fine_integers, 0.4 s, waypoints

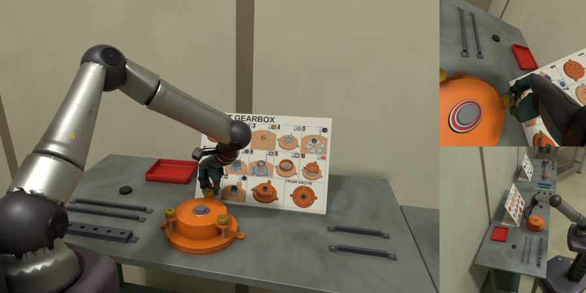R 567 -135 85, 0 0 -100, 63 77 0, 11, tips 6 34 122, 24 63 126, 6 57 122, -10 40 59, -21 40 54. Base. Camera -298 -445 586, 89 29 -36, 30 -95 -1
56681,-13516,8543,10526,29542,-12,1088,563,3409,12223,2424,6329,12570,573,5665,12228,-982,4016,5940,-2130,3961,5384,0,0,0

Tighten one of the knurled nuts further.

56036,-13397,8620,21233,23114,-2,1306,459,3061,12332,2438,6459,12582,637,6071,12350,-977,3967,5935,-2142,3989,5413,11,-17,-8
